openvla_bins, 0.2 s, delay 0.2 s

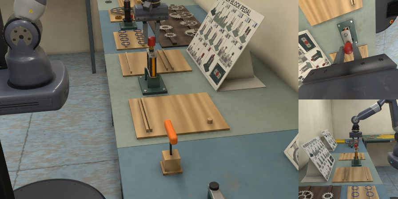R 8 -210 1289, 2 88 47, -99 9 -13, 27. Base. Camera 1456, -2 -88 -47

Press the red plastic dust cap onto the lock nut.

128 133 131 128 128 128 45 128 128 128
